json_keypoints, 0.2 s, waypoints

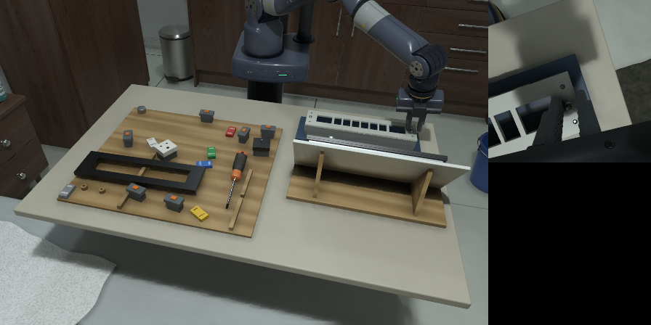R 493 481 68, -19 15 -97, 16 98 12, 19. Base. Camera 1483 125 715, -76 -10 -64, -14 99 0
{"arm": {"points": [515.9, 462.6, 184.3, 489.9, 462.1, 65.6, 496.1, 500.1, 70.4]}, "base": [0.0, 0.0, 0.000]}

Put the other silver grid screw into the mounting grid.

{"arm": {"points": [505.4, 471.8, 186.2, 499.3, 461.8, 65.3, 490.3, 499.3, 68.8]}, "base": [0.0, -0.3, -0.001]}
